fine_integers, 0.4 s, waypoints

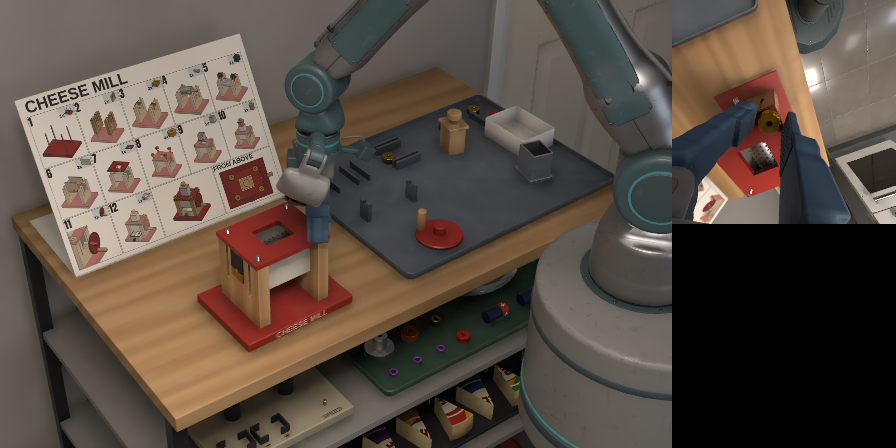R 379 330 155, -8 6 -99, -81 57 10, 35. Base. Camera -759 1073 1165, 67 -46 -59, -56 -83 1
37923,32954,15453,14220,-27434,-1416,3467,0,0,0

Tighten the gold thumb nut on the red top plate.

37726,31979,15499,21837,-21502,-1114,3520,3,-22,-1
